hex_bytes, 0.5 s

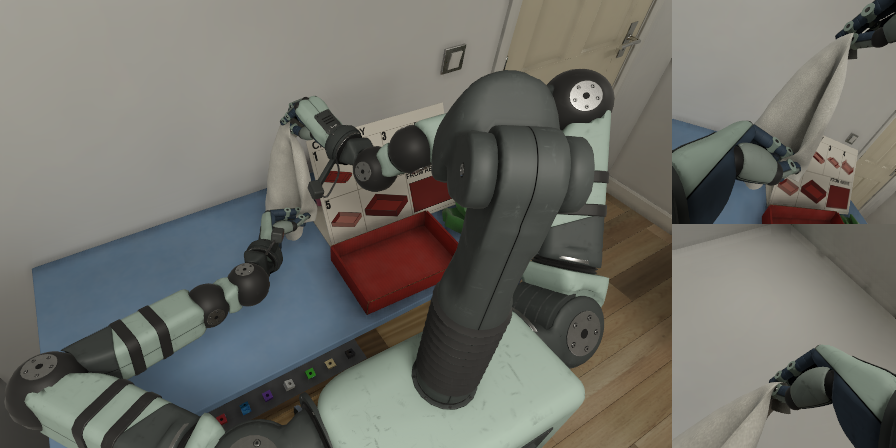R -84 433 687, -59 50 63, -34 -87 37, 0, tips 13 32 105, 18 42 105, 4 39 106, -10 38 102. L -65 606 630, 78 18 61, 62 0 -79, 0, tips 13 -33 105, 18 -43 106, 4 -39 105, -10 -38 102. Base. Camera 911, 0 71 71, 100 0 0

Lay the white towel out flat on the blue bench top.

7E1803838836814893FFF8008008008008008008008008008008008007FA7A47A87F177C850FFF800800800800800800800800800800800800800800800
